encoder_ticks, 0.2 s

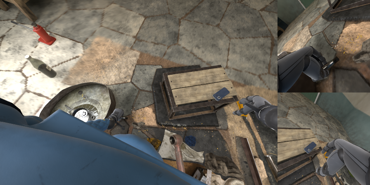R joints 109 66 -119 119 -156 64 -75, 600 -359 448, 0 0 -100, 91 -42 0, 50, tips 17 13 124, 27 80 125, 6 80 124, -13 41 66. L joints 20 13 -43 49 -55 -26 104, 360 216 50, -13 -2 -99, -98 -17 13, 17, tips 17 -30 123, 25 -62 124, 6 -63 124, -14 -43 56. Torso joints 5. Camera 295 23 964, 32 15 -93, 42 -91 0
3291,2804,699,3403,277,2773,1198,50,17,13,124,27,80,125,6,80,124,-13,41,66,2270,2198,1558,2603,1426,1757,3229,17,17,-30,123,25,-62,124,6,-63,124,-14,-43,56,5

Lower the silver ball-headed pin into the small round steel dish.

3290,2804,699,3403,277,2772,1198,50,17,14,124,26,80,125,6,79,124,-13,41,66,2269,2199,1558,2606,1429,1756,3226,2,19,-49,117,24,-52,121,6,-55,121,-13,-43,56,5
